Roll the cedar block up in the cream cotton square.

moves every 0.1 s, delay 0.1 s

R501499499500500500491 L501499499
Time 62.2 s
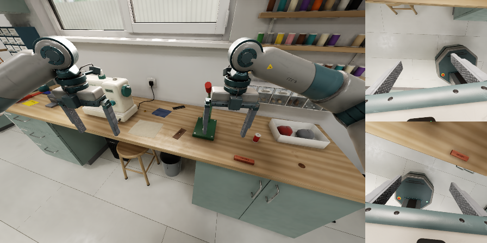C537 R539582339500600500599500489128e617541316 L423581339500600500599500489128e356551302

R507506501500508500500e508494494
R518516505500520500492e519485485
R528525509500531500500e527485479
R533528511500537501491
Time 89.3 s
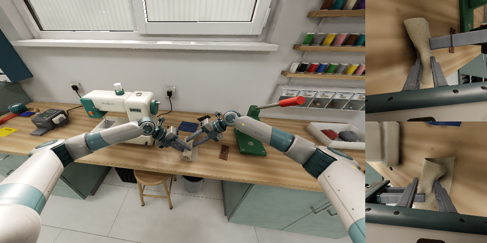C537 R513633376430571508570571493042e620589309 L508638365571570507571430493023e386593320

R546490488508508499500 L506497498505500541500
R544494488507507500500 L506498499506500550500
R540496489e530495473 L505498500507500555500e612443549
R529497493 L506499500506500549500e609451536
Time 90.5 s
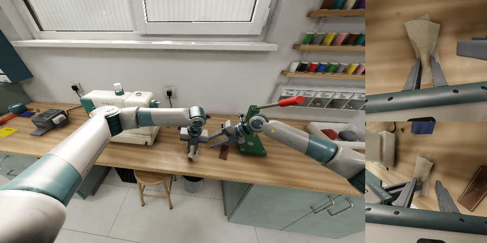C537 R534629371432570521570571493048e638585294 L512641365499599514599502489022e429572343

R487500502 L477501501
R486500502 L483502501
R486499501 L489502501
R486499501 L494502500500500500517
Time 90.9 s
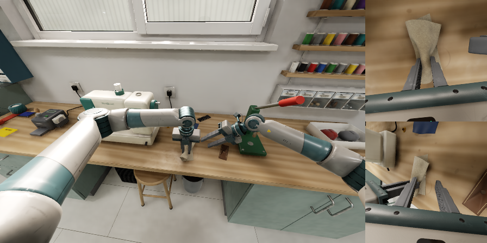C537 R530629371432570521570571493048e636586296 L505642366502599514599500489022e420573342

R486499501
R488499501 L499492499500500499500
L499477498500500497500
R493500500499500496500 L495467496499500491509
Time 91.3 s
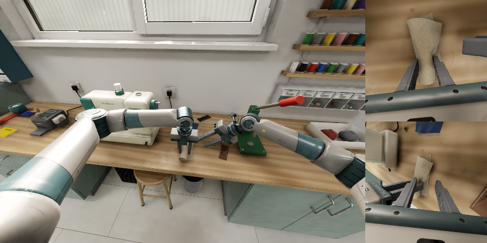C537 R526629372432570521570571493048e633586299 L504642366502599514599500489039e419573341

R487502501497499489500 L488467495498500482500e450496486
R477504503494498480505 L479475495499499471504e423510471
R468507505492497470500 L471485496502497462500
R463508506490497464500 L467491495505495457504
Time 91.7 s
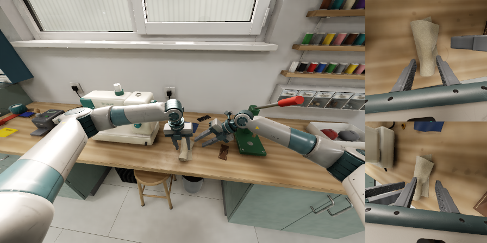C537 R522631373439577518577563491050e627583305 L500632365519597513598482490052e404571337

R462506506490497461500 L467493495506494458500
R465504506490498461500 L470492495506494461500
R473504505492498467500 L479493497505496473500
R482506504494499475500 L489496498503498485500
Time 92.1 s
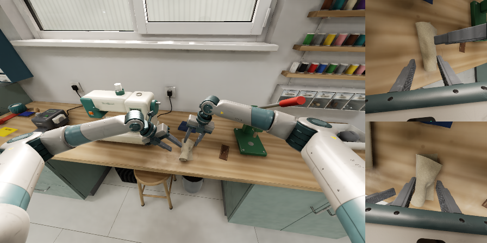C537 R510633375477597506597524490053e598568325 L491630363561576520579439493056e373583314

R492511502496500485503
R498517500 L502499500
R501521499
R500521499501500500496
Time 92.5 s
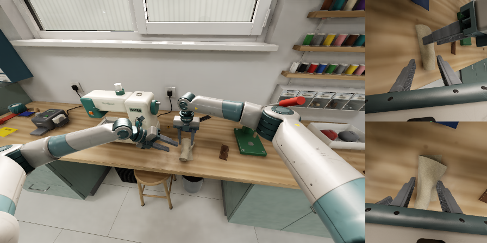C537 R505637376500600500599500489056e578564331 L488629363570567524570429492056e366585306

R500515499
R500507499501500500465
hold
hold
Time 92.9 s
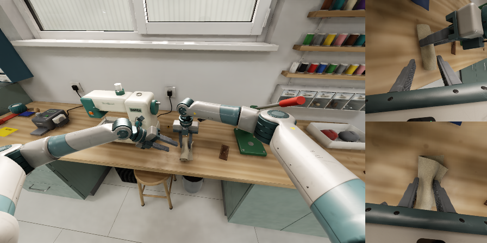C537 R505643376500600500599500489025e577567331 L488629363570567524570429492056e366585306

R501500499
R501500499500500501496
R505496499501500509500 L504500499
R510491498502499518500 L509500499499501500500
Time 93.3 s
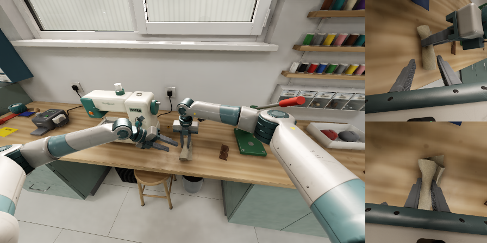C537 R505643376500600500599500489024e577567331 L488629363570567524570429492056e366585306

R516487498503500528500 L519501499497503501500
R519485497503500534500 L527501499495505501504
R519485497503500537500 L534502499494506501500
R518486497504500538500 L536503500494506501497e533504528
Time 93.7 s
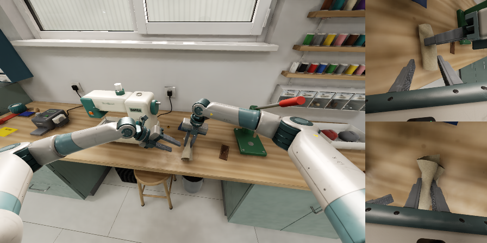C537 R509640376473596503596527490023e597573325 L493629363571568519570429492060e370586310

R514490497504500536500 L535503500494506501500e533503527
R511493498504500531500 L532503500495506501500
R507496499503500521500 L528509501496504500500
L525516502
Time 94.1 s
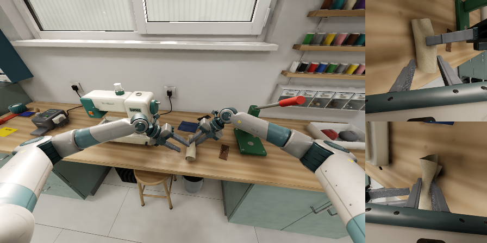C537 R513636375437577507577564492023e617587311 L504630364571570509570429492057e380587319

L521519502
L517516502500500500489
L512508501
L507503500501499500490
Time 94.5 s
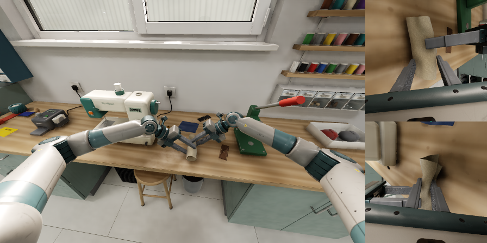C537 R514636375430571508570571493023e620591308 L512636365571570506570429492046e388591323

L503499499501499500490
L501499498500500500490
hold
hold
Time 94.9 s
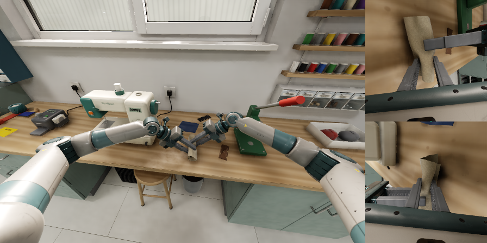C537 R514636375430571508570571493023e620591308 L514637365571570507570429492030e389592323

hold
L500500499500500500496
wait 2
R500498499500500500513
hold
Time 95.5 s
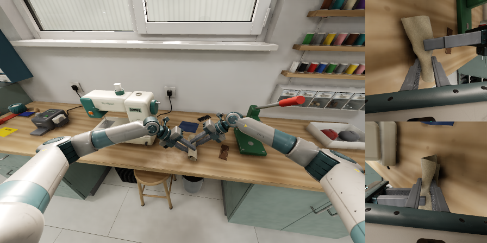C537 R514636375430571508570571493025e620591308 L514637365572569506570429493029e389592323

hold
hold
R505496498
R515487497
R527480495501501500500 L500499499501500504500
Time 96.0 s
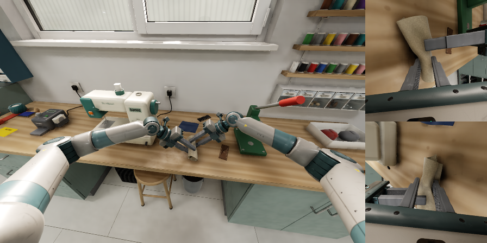C537 R515635375430571508570571493036e621590307 L514637365571570506570429493028e389592323

R536479492503504500500 L500500499502500512500
R537484490506506499506e534489475 L500502499503500522500
R531490490508508499500e532492474 L499505499504500531500
R520494492507507500500e523495480 L496508500504500537500
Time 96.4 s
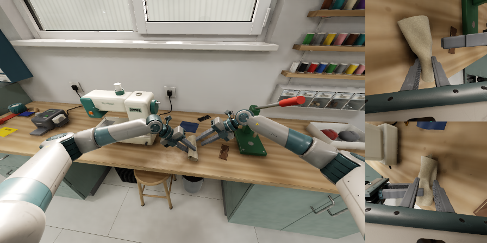C537 R525630373430571513570571493041e630587302 L514638365563577507577437492028e393589327

R510497494504504500500 L492509501504500539500
L489509502505499538500
L488508501505499534500
L489506500504500526500e549478515
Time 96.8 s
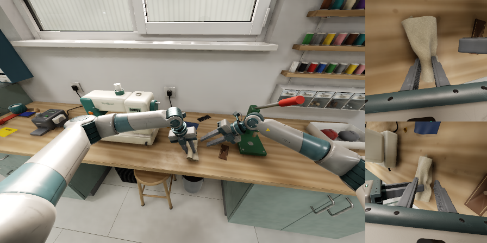C537 R530628372432570521570571493042e636586297 L512641365525596511597476490028e412577339

R499499499 L493504500502500516500
L495503499501500507517
hold
L498500499500500500500
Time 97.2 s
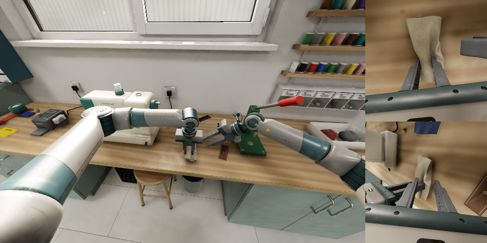C537 R530628372432570521570571493042e635586297 L509643365502599514599500490030e424571343

hold
L500493498500500499500
L499480498500500497500
R495501500499500497504 L495469497499500491500
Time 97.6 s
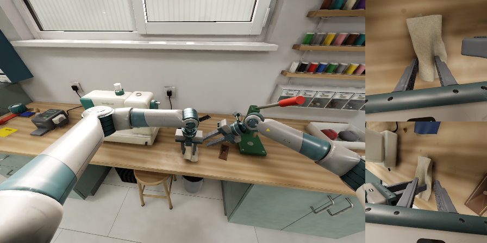C537 R530628372432570521570571493042e636586297 L509643365502599514599500490045e424571343

R488503501497499490500 L488464496498500482506
R478507503495498481507 L480470495498499472507
R470509504492498471500 L472480495501497463500
R465511505491497464507 L468489494504496458504
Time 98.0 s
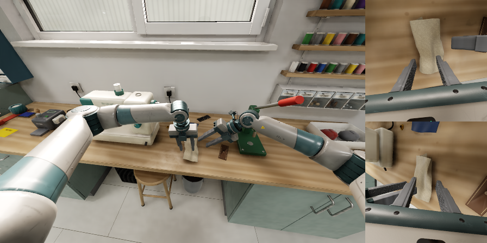C537 R527630372438576518576564492052e630583302 L506633364519597513598482490052e409570339

R464510506490497461500 L467493494506495457500e398539430
R465509506490497460500 L469493495507494460500e413531428
R472508505491498466500 L478493497505495471500e443521446
R481508504494499474500
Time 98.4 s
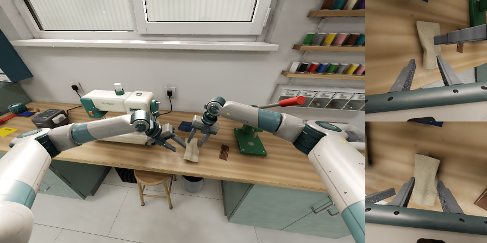C537 R514634375481598505598519490059e595567327 L495629362564573522576435493056e371583313

R492512502497500484500
R499517501 L502499499501500499500
R501521500
R500521499500500500500
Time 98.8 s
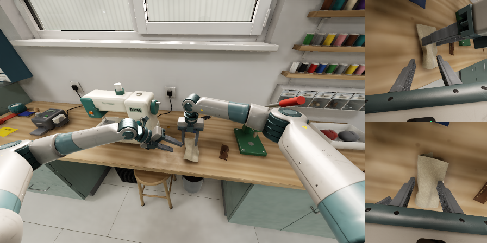C537 R511638376500600500599500490059e583565330 L493629362570567524570429493056e369585310

R499515499
R500507499500500500467
hold
hold
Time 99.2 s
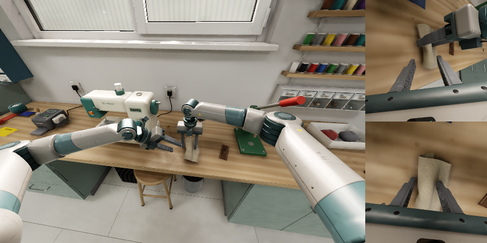C537 R510644376500600500599500490045e582569330 L493629362570567524570429492056e369585310

hold
R501499499500500501500
R505496499501500509500 L504500499499501500500
R509492498502500519500 L509500499498502500500
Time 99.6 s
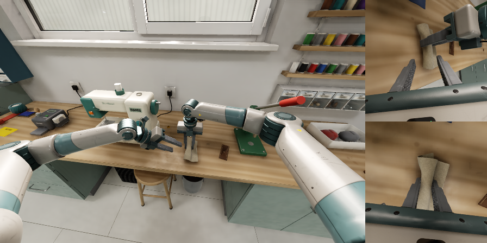C537 R510644376500600500599500490029e582569330 L493629362570567524570429492056e369585310

R514487498503500528500 L518501500497503501500
R517484497504500534500 L527502500496504501500
R517484497504500537500 L534503500494506501500
R516486497504500538500 L536504500494507501500
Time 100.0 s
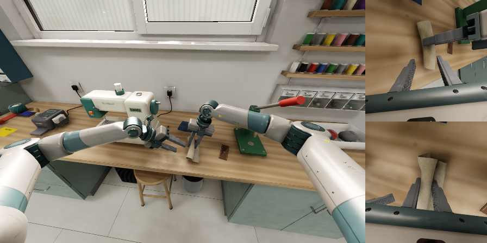C537 R514640375468595504594532490029e601574324 L499630363571568519570429493056e373586314

R513489498504500536500 L535503500494506501500
R511493499503500531500 L531504500495505501500
R507495499503500521500 L528508501496504500500
L524514502
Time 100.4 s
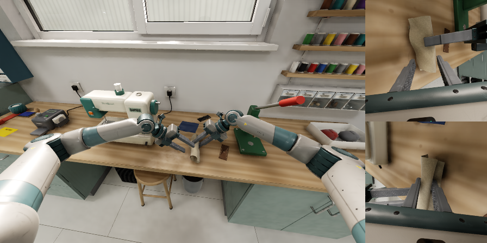C537 R518637375434575507574567492029e620588309 L510631363571570508570429492056e384587322

L520517502
L516515502500500500488e516506507
L511509501e511504505
L506503500501499500490
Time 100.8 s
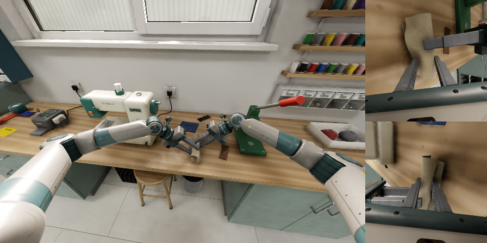C537 R519637375430571507570571493029e623592306 L517637364571570506570429492044e391591325

L503500499501499500490
L501499498500500500490
L500499499500500500490
L500499499500500500490
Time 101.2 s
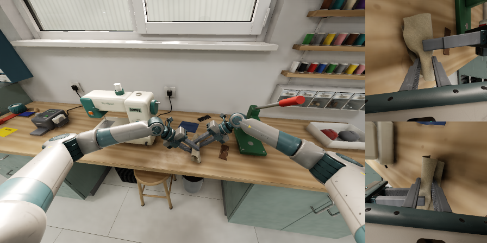C537 R519637375430571507570571493028e623592306 L519637364571570507570429493025e392591326

hold
hold
hold
L500499499500500500495
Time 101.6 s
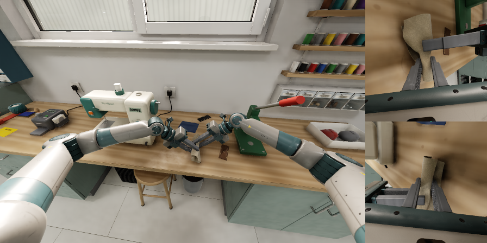C537 R519637375430571507570571493028e623592306 L519637364571570507570429492024e392591326

hold
R500499500
hold
hold
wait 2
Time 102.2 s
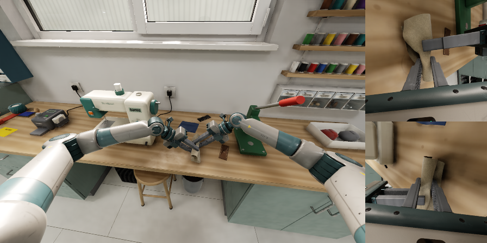C537 R519637375430571507570571493028e622592306 L519637364571570507570429492023e392591326

R500499499500501500514
hold
R500499499
hold
R504495498
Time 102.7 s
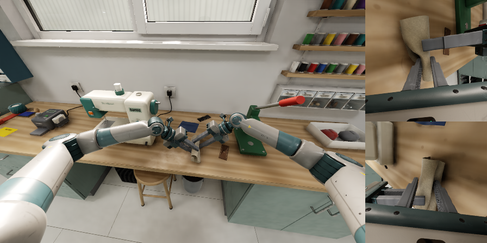C537 R519637375430571508570571493042e623592306 L519637364571570507570429492023e392591326

R514486497
R526480495501501500500 L500500499500500504500
R535479492504504500500 L500500498501500512500
R536485490506506500506 L500502498503500522500
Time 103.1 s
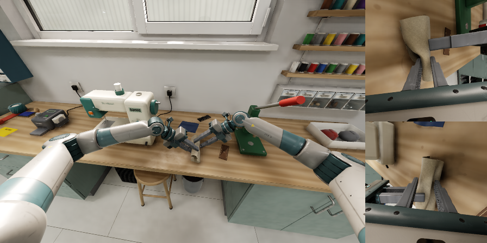C537 R523634374430571508570571493042e626590304 L519637364571570507571430493023e393591326

R530490490507507499500 L499503499504500531500
R522492487508507499500 L496505500504500537500
R514490480507507499500 L492506501504500539500
R509488472506506500500e525492474 L490506501505500538500e569460527
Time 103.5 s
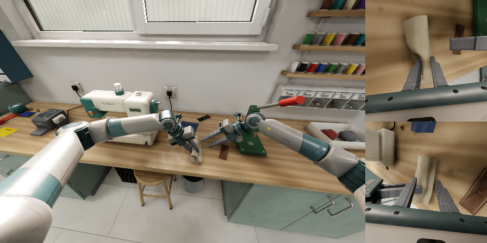C537 R534629371432570519570571493048e636588295 L518639364546588509589455490022e405581336

R505485465505505500500 L489506501505499534500
R502487468504504500500 L490504501504499526500
R500491478 L493503500502500516500
hold
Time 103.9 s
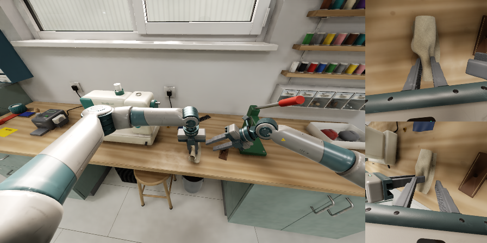C537 R536625360434569530570571493048e645584285 L515642365505599514599497490022e428568344

hold
L498500499
hold
hold
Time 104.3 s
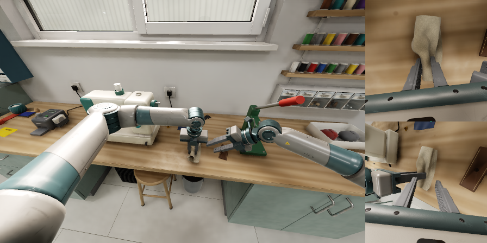C537 R536624359434569530570571493048e646584285 L514642365501599514599500489022e430568344

hold
hold
L498499500
R498500500
hold
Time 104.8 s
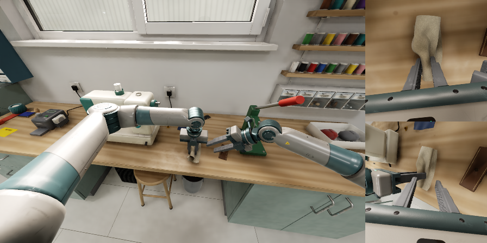C537 R536624359434569530570571493048e646584285 L514642365501599514599500489022e429568344

hold
R499499499
hold
L499499499500500500516
hold
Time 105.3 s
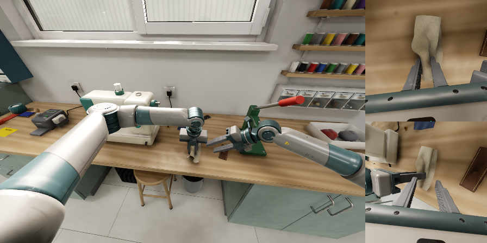C537 R536625359434569530570571493048e646584285 L514642365501599514599500489022e429568344

hold
hold
L499498499500500499500
L498487498500500498500
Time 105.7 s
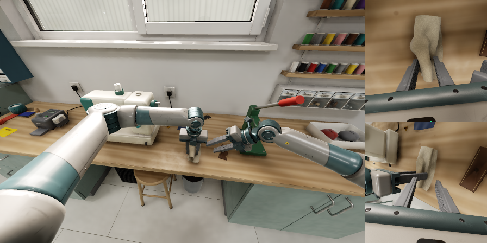C537 R536625359434569530570571493048e646584285 L514642365501599514599500489038e429568344

L497472497500500495518
L492458492499500490500
L485450487498500485505e452486492
L473449480498500482500e433487485
